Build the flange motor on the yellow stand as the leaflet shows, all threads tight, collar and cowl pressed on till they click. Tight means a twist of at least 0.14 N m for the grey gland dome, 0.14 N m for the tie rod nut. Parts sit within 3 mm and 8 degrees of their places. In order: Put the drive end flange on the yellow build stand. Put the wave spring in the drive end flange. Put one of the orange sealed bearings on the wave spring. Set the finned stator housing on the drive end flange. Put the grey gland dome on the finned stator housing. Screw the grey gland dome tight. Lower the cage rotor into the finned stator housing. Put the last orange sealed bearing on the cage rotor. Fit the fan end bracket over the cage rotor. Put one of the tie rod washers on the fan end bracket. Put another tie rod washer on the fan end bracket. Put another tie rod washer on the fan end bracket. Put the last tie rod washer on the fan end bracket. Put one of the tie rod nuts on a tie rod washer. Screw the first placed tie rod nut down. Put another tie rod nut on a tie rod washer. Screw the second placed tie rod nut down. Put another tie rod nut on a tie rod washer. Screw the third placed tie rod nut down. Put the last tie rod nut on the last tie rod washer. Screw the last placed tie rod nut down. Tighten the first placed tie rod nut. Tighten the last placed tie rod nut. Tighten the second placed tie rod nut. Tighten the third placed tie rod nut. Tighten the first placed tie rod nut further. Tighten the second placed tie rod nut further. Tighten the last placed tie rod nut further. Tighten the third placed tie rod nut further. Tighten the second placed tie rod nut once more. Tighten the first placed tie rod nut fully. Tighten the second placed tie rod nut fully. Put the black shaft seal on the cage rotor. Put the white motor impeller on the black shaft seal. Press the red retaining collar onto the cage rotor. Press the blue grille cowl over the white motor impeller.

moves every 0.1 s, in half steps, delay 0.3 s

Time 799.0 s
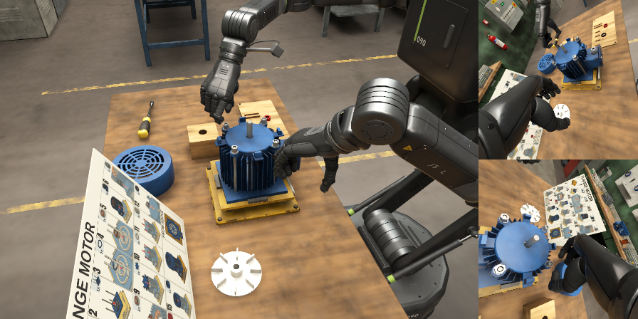C539 R488624437492599506467503406016t517523607i518565608m506544575r490540566l479539559e541571526 L531611375497600503572504431060t515490625i521416626m504416625r487415622l472413609e613602347

Rt501502500i500500501m500500501r500500501l500500501
Rt501510497i502491496m500500498r500501498l500501498
Rt500501500i500501500m500500501r499500500l500501500
Rt500499501m500500501r500500501
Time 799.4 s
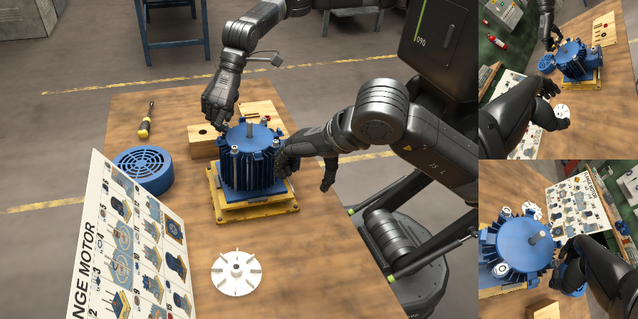C539 R488628437492599506467503406013t517526606i518564607m506544574r490540566l479538559e541574526 L531611375497600503572504431060t515490625i521416626m504416625r487415622l472413609e613602347

hold
R502498503t500499501
hold
hold
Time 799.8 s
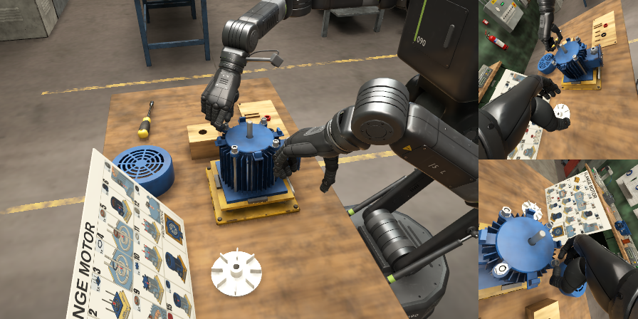C539 R488628437492599506467503406010t518529606i518565607m506544574r490540566l478540559e541574526 L531611375498600503572504431060t515490625i521416626m504416625r487415622l472413609e613602347

R502504503500502500500
R502510503500504500500
R502508503500506500500
R504502502500506500500
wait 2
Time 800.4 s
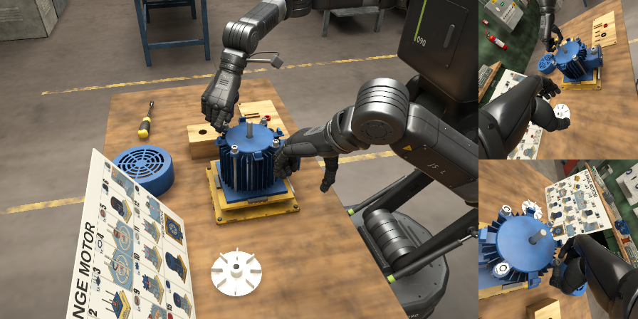C539 R488630438492599506466503406010t518529606i518565607m506544574r490540566l478540559e541574526 L531611375497600503572504431060t515490625i521416626m504416625r487415622l472413609e613602347

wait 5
R503496501
Re501494497
hold
hold
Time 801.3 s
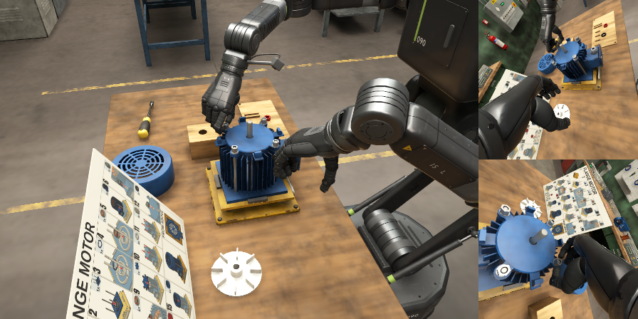C539 R489630438492599507464503407010t518529606i518565607m506544574r490540566l478540559e541574526 L531611375497600503572504431060t515490625i521416626m504416625r487415622l472413609e613602347

R502500503
hold
hold
hold
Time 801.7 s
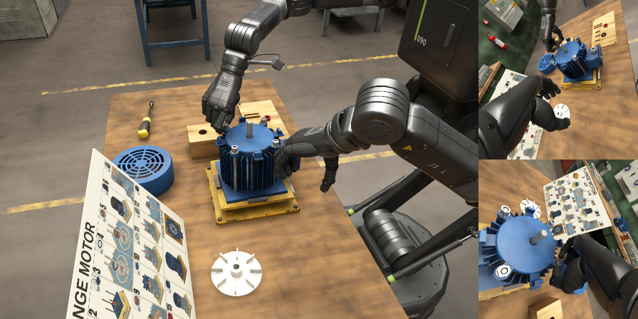C539 R489630437492599506464503407010t518529606i518565607m506544574r490540566l478540559e541573526 L531611375498600503572504431060t515490625i521416626m504416625r487415622l472413609e613601347

hold
R501496502
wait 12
R502498503t500505500i500496501
hold
R502498503500502500500i500495500
Rt500499499i500499499
R501498502500502500500t500500499i500497499m500500499r500500498l501500499
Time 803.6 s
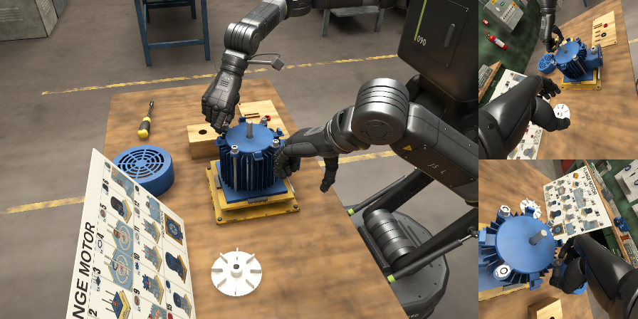C539 R489630437492599507464503407007t518531607i518563608m506544574r490540566l478540559e541573526 L531611375498600503572504431060t515490625i521416626m504416625r487415622l472413609e613601347

R501496502t500503498i501496498m500500497r500500497l501500497
R503496501498502501500r500500497
Rt501504499i501496499m500500497r500500497
Rm500500497r500500497l500500498
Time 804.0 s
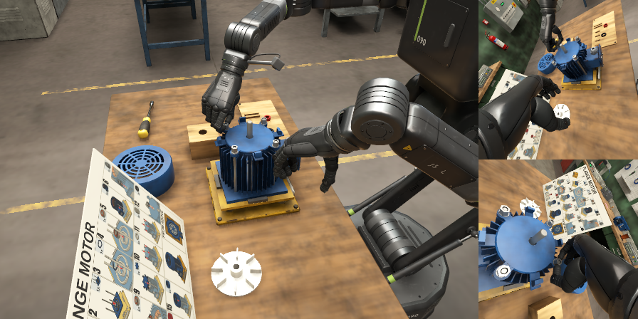C539 R488630437492599507462503407004t518533606i518560607m506544574r490540566l479540559e541573526 L531611375497600503572504431060t515490625i521416626m504416625r487415622l472413609e613601347

Ri500496499m500500497r500500497l500500498
Rm500500497r500500497l500500498
Rt500503499m500500497r500500497l500501498
R502498503m500500497r500501498l500501498
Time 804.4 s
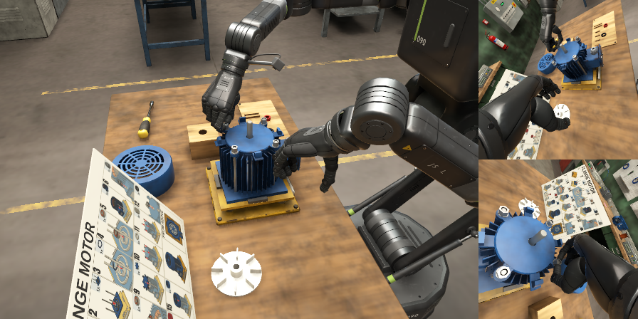C539 R488630437492599506462503408002t518534606i519558608m506544570r490540562l479540556e541573526 L531611375498600503572504431060t515490625i521416626m504416625r487415622l472413609e613601347

R502498503500504500500t500506497i501494497m500501498
R502498503500508500500t501507496i502493496m500501498r500501499l500501498
R502498503500510500500t501508496i502492496m500501498r500501498
R504498502500508500500
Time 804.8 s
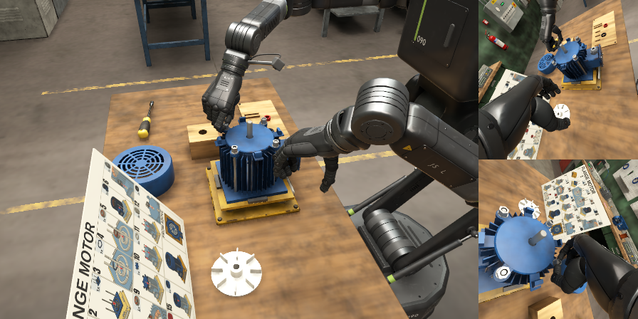C539 R489630437492599506462503408002t518534606i518558608m506544566r490540559l479540553e541573526 L531611375498600503572504431060t515490625i521416626m504416625r487415622l472413609e613601347

R504498502500506500500m500500498
Rr499501499
hold
hold
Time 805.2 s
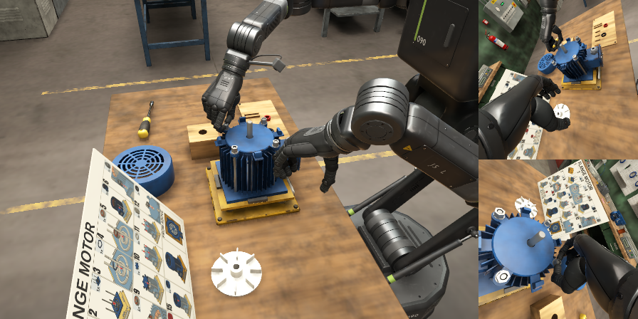C539 R488630438492599506456502410002t518535606i519558608m506545564r490542557l478541552e541573526 L531611375498600503572504431060t515490625i521416626m504416625r487415622l472413609e613601347

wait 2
R504500502500504500500t502510495i501489494
R503500501500508500500t502511495
R503500501500512500500r500501499
R503500501500512500500
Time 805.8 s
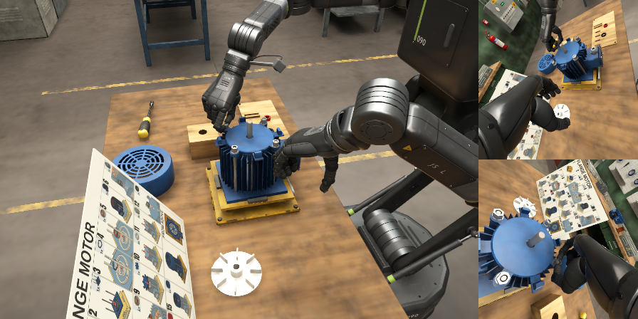C539 R488630437493600506454502411002t517535606i519558608m506545563r490542556l478541551e541572526 L531611375498600503572504431060t515490625i521416626m504416625r487415622l472413609e613601347

hold
hold
hold
hold
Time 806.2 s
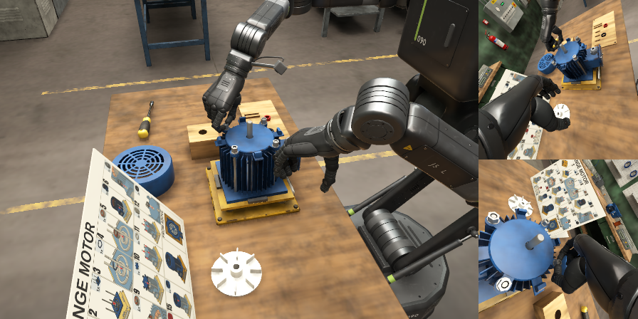C539 R489630437493600507448502414002t517535606i518558608m506545563r490543556l478542551e541572526 L531611375497600503572504431060t515490625i521416626m504416625r487415622l472413609e613601347

R501500502502506499500t503514492i503486492
R501500502502510499500t503515492
R501500502500512500500t503515492
R502500503500512500500i503488493
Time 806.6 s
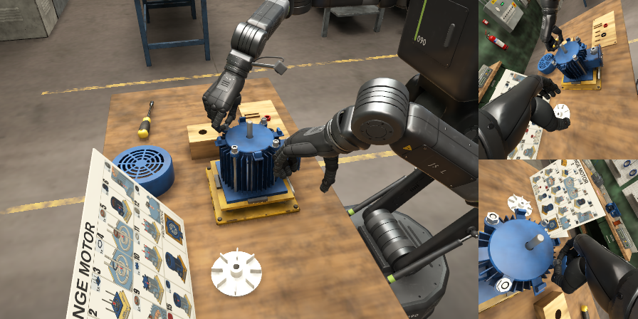C539 R489630437493600507448502415002t517535606i518558608m506545563r490543556l478541551e541572526 L531611375498600503572504431060t515490625i521416626m504416625r487415622l472413609e613601347

Rt501501501i500500502m499499511r500497510l502498508e499492491
Rt501504500i500497501
Ri501496501
Rt501505500m500501504
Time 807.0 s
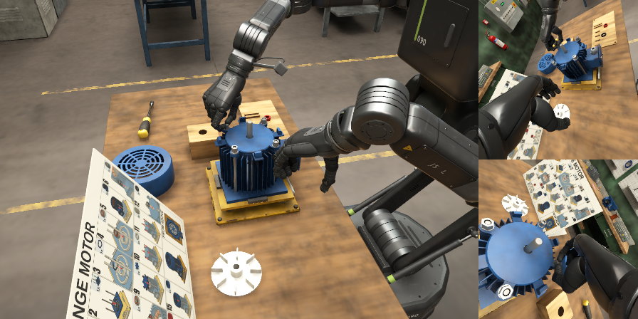C539 R489629437494600506441502419000t516536606i519555607m507545563r490543556l477541552e541571526 L531611375497600503572504431060t515490625i521416626m504416625r487415622l472413609e613601347

R499506505t502506497i501494496m500499500
Rt503514492i502487491m500500497r500500497l500500497
Rt504519488i503483488l501500497
Rt503519489m500500497r500500497
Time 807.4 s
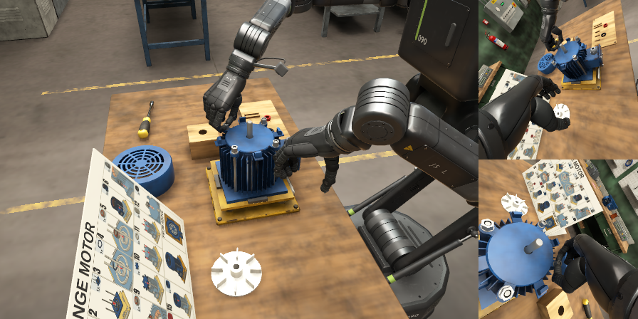C539 R489629437494600507441503419000t516535608i519556610m506544574r490540566l479539559e541570525 L531611375498600503572504431060t515490625i521416626m504416625r487415622l472413609e613601347

Ri503486490m500500497r500500497l501501498
R501498509t501511494i501493496m500499498r500500499l500500499
R501494509t501505498i499500500m500498500r500500502l500500502
R500492507t500498498i499505501m499498502l500499503
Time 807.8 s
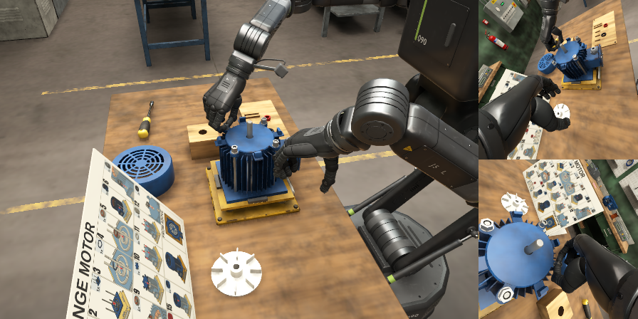C539 R489630437494600508441503419002t517533608i519554607m507546573r490540563l478539556e541570524 L531611375498600503572504431060t515490625i521416626m504416625r487415622l472413609e613601347

R500488507t501495499i499508501r500500503
R500490507t501492499i499510500l501500502
R500488504t500495500i499508500m500500501
R503490501t500499500i499504500r500500501
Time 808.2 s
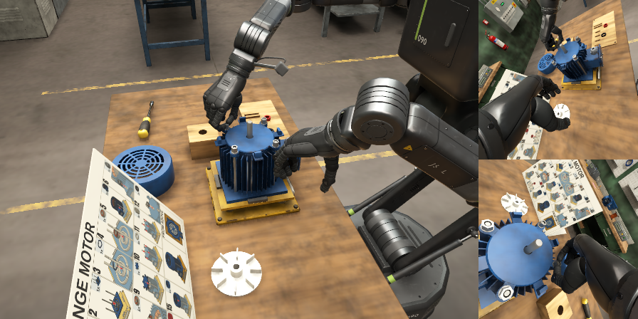C539 R489629437494600508441503419003t517533606i518558608m506544573r491540564l478539558e541570525 L531611375497600503572504431060t515490625i521416626m504416625r487415622l472413609e613601347

hold
Ri500499500
hold
hold
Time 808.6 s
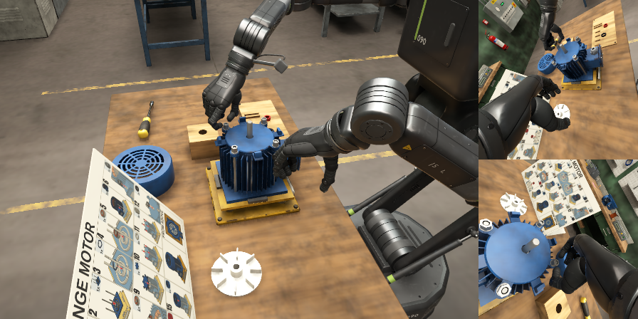C539 R489627438494600508441503419011t517529607i517566608m506544574r491540566l479539559e541569525 L531611375498600503572504431060t515490625i521416626m504416625r487415622l472413609e613601347

hold
R501506502500486500500
R499514503499474503500
R500514504499480503500
R503504505500494500500
hold
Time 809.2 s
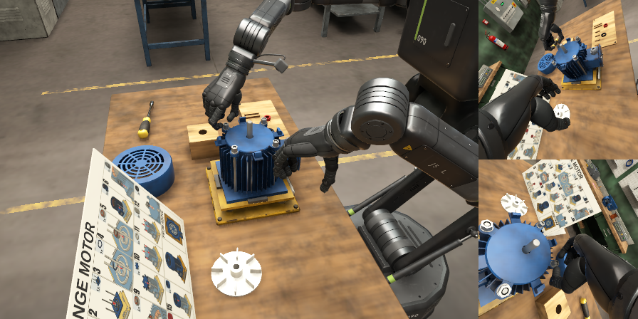C539 R489628437494599508446503416011t518529607i517565608m506544574r491540566l479539560e541571526 L531611375497600503572504431060t515490625i521416626m504416625r487415622l472413609e613601347

hold
hold
R501498502
hold
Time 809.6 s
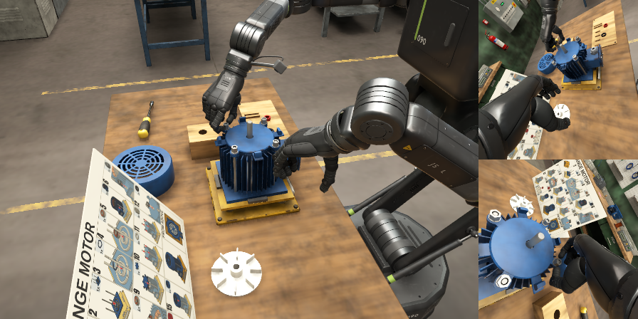C539 R489630438493599507451503413011t518529607i517565608m506544574r491540566l479539560e541572526 L531611375498600503572504431060t515490625i521416626m504416625r487415622l472413609e613601347

hold
hold
R503498501
R505498501
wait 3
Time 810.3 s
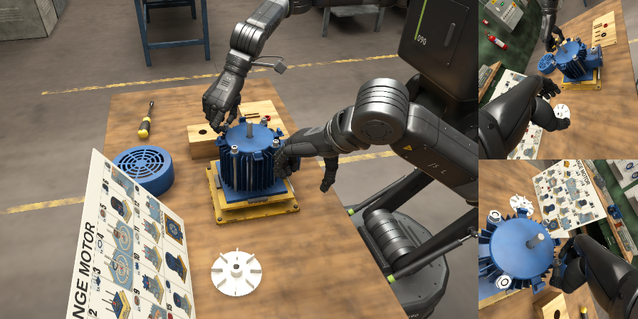C539 R489630438493599507450503413011t518529607i517565608m506544574r491540566l479539560e541572526 L531611375498600503572504431060t515490625i521416626m504416625r487415622l472413609e613601347

hold
hold
R501498502
hold
R501498502
R501498502
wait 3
Rt500504500i501495500
R502496503
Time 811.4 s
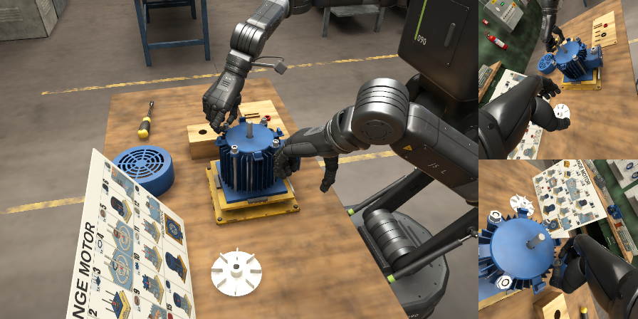C539 R489630438493599507450503413011t518529607i517565608m506544574r491540566l479539560e541572526 L531611375498600503572504431060t515490625i521416626m504416625r487415622l472413609e613601347

Rt500504500i501495500
R501496502500502500500
Rt500502500i500499500
R503496501500502500500t500498499i500498499
Rt500501498i500496498m500500498r499501498l500500498
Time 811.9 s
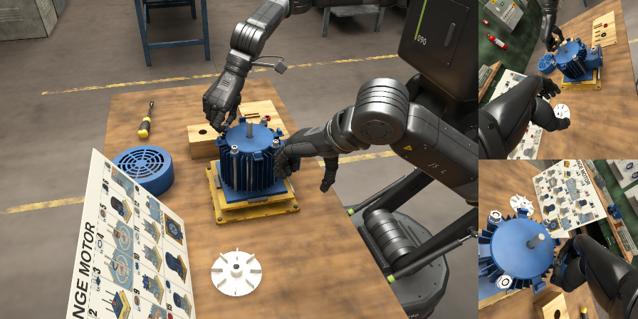C539 R489630438493599507450503413004t518533607i519560608m506544574r491540566l479539560e541572526 L531611375498600503572504431060t515490625i521416626m504416625r487415622l472413609e613601347

Rt500502498i500495498m500500497r500500497
R501498502m500500497l501500497
Rt501504499i501495498m500500497r500500497
Rm500500497r500500497l501500498
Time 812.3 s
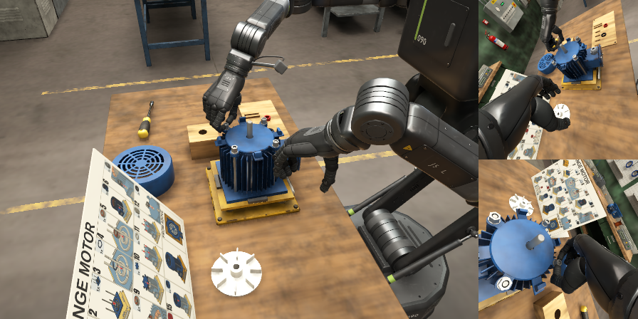C539 R489630437493599508449503414003t517533605i518558607m506544572r490540564l479539558e541571526 L531611375498600503572504431060t515490625i521416626m504416625r487415622l472413609e613601347

Rt500503499m500500497r500500497l500500498
Rt500502499i500497499m500500497r500500497l500500498
Rt500501499m500500497r500501498l500501498
Ri500498500m500500499r499502500l500501499
R502498503498502501500t500502499i501496498m500500501l500501501
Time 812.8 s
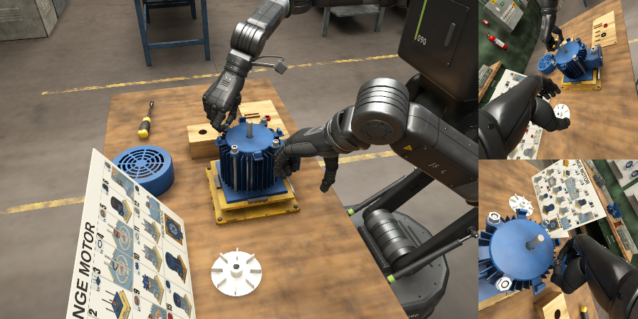C539 R489630437493599508449503414002t518534606i519558608m506544569r491540561l479539555e541571526 L531611375497600503572504431060t515490625i521416626m504416625r487415622l472413609e613601347

R502500503498506501500t500505498i501494497m500500501r499501500l500501500
R502500503500506500500t500506497i501493496m500501498r500501498l500501499
R502498503502506499500i501492496m500500497l500501498
R502498503500506500500m500500497r500501497l500500498
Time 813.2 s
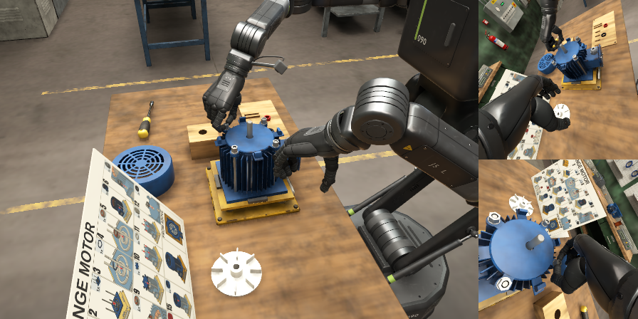C539 R489629437493599507449503414002t518534606i518558608m506544567r490541560l479540554e541571526 L531611375498600503572504431060t515490625i521416626m504416625r487415622l472413609e613601347

Rm500501498l500500498
Rr500501498
hold
hold
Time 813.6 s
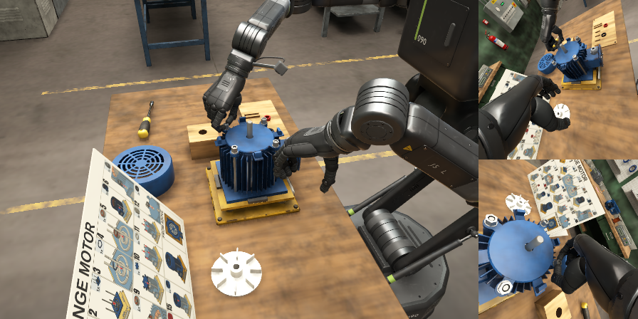C539 R489630437493600507445503417002t517534606i518558608m506544564r490542557l478541552e541571526 L531611375498600503572504431060t515490625i521416626m504416625r487415622l472413609e613601347

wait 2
R502500503500504500500t501508497i502490495
R502500503500506500500t501509496i502489494
R503500505500508500500
R503500505500506500500t502509496
R501500506500504500500
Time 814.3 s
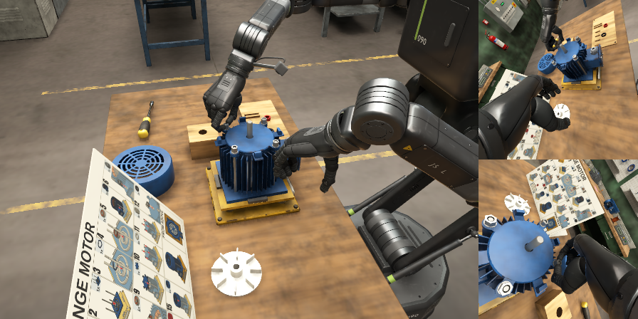C539 R489630437493600507444502417002t517534606i518558608m506545563r490543556l478542551e541571526 L531611375497600503572504431060t515490625i521416626m504416625r487415622l472413609e613601347

hold
hold
R503500505502504499500t502511495i503487493
R503500505502506499500t502512494i503486492
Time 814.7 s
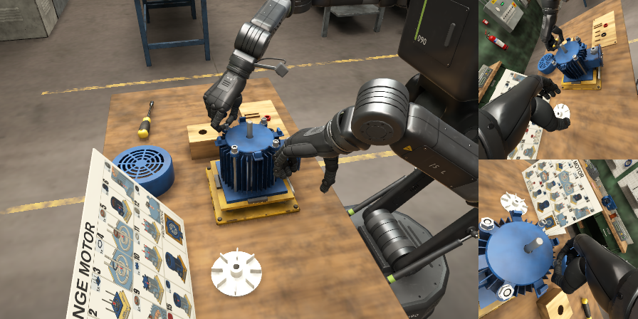C539 R489630437494600507441502419002t517534606i518558608m506545563r490543556l478542551e541571526 L531611375498600503572504431060t515490625i521416626m504416625r487415622l472413609e613601347

R503500505500508500500m500500499
R503502505500508500500e499492494
Re499492494
hold
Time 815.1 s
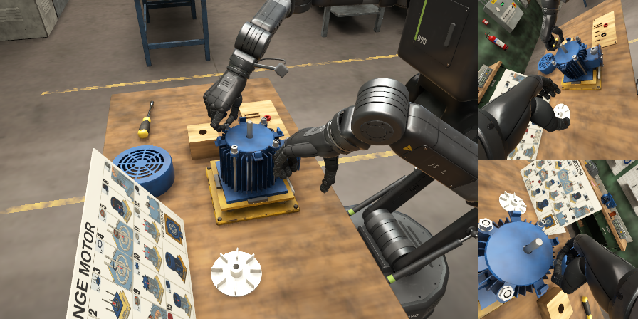C539 R489630438494600508439503421002t517534606i518558608m506545563r490543556l478542551e541571525 L531611375498600503572504431060t515490625i521416626m504416625r487415622l472413609e613601347

hold
R503500505500504500500t502513493i503485491
R503500505500508500500t502514493
R503500505500510500500i503484490
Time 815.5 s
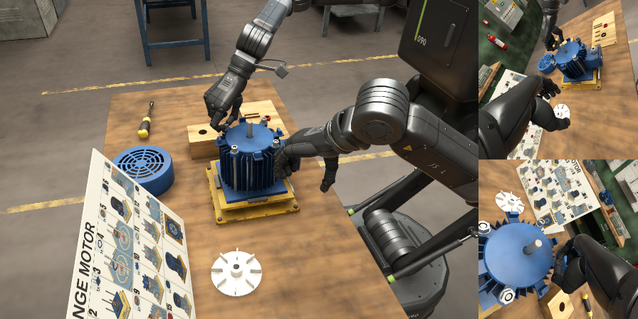C539 R489630438494600508436502423002t517534606i518558608m506545562r490543556l478542551e541569525 L531611375497600503572504431060t515490625i521416626m504416625r487415622l472413609e613601347

R503502505502510499500
hold
hold
hold
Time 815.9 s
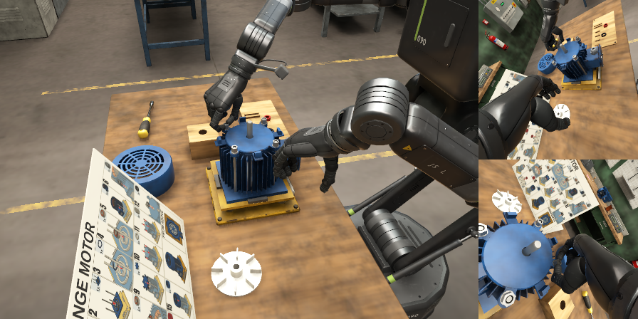C539 R489630438494600508433502426002t517535606i519558608m506545562r490543556l478542551e541569525 L531611375497600503572504431060t515490625i521416626m504416625r487415622l472413609e613601347

hold
R503502505500504500500
R503500505500506500500
R503500505500508500500
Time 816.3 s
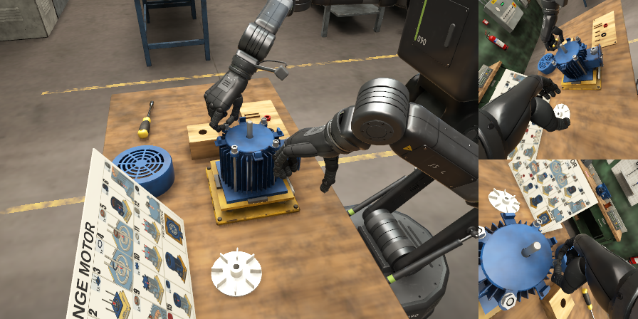C539 R489630438495599509431503427002t517535606i519558608m506545562r490543556l478542551e541569524 L531611375497600503572504431060t515490625i521416626m504416625r487415622l472413609e613601347

R503502505500508500500
hold
hold
hold
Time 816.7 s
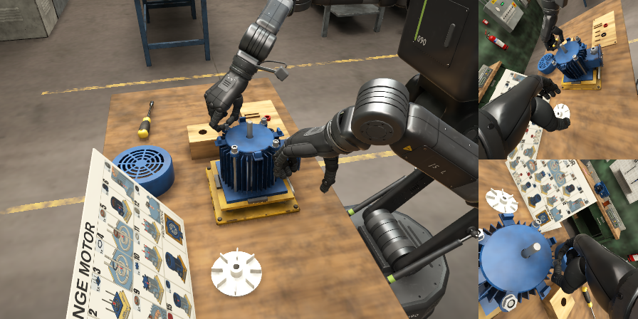C539 R489630438495599509429502430002t517535606i519558608m506545562r490543556l478542551e541569524 L531611375498600503572504431060t515490625i521416626m504416625r487415622l472413609e613601347

hold
hold
hold
hold
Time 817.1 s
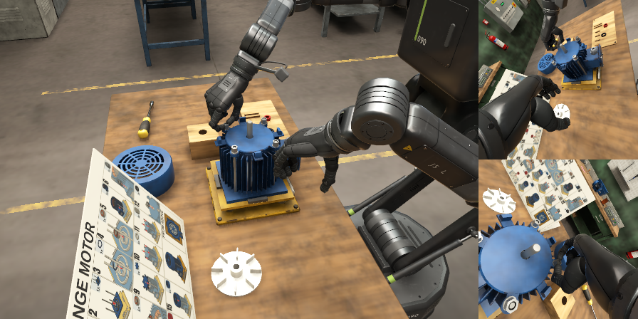C539 R489630438495599508428502431002t517535606i519558608m506545562r490543556l478542551e541569524 L531611375497600503572504431060t515490625i521416626m504416625r487415622l472413609e613601347

R503500505502504499500
R503500505502506499500
R503500505500508500500
R505502504500508500500t503514493
hold
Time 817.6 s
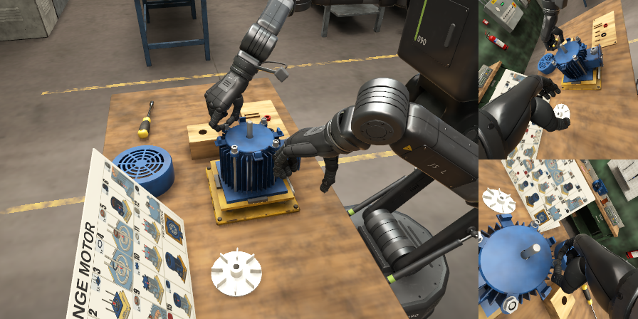C539 R489630438495599509427502432002t517535606i519558608m506545562r490543556l478542551e541569524 L531611375497600503572504431060t515490625i521416626m504416625r487415622l472413609e613601347

hold
hold
Rt502513492i502486492
hold
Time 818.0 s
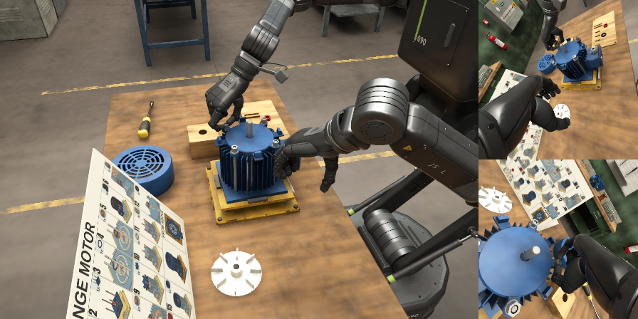C539 R489630438495599509424502435002t517535606i519558608m506545562r490543556l478542551e541569523 L531611375497600503572504431060t515490625i521416626m504416625r487415622l472413609e613601347

R503504505t501513493
Ri503485491
hold
R502506503500504500500t501513494
